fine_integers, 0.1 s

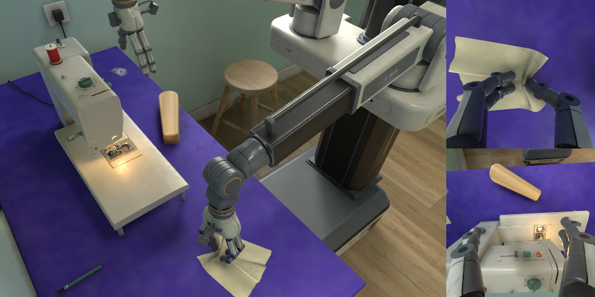R 629 -287 289, 0 0 -100, 0 100 0, 126, tips 0 -75 146, 12 74 147, -12 74 147. L 701 194 17, 10 10 -99, 30 -95 -7, 16, tips 0 17 141, 12 -16 143, -12 -16 143. Camera 963 535 826, -43 -55 -72, -80 61 1
62852,-28739,28930,2,-31392,-2,12610,0,-7487,14559,1152,7361,14675,-1152,7361,14675,70137,19417,1686,-30188,-4556,-1713,1565,0,1657,14073,1151,-1625,14305,-1151,-1611,14294

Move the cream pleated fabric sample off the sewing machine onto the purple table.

62844,-28743,28940,1,-31405,0,12610,0,-7487,14559,1151,7360,14675,-1152,7360,14675,70133,19393,1715,-30172,-4543,-1716,778,0,1457,14173,1151,-1225,14405,-1151,-1212,14394
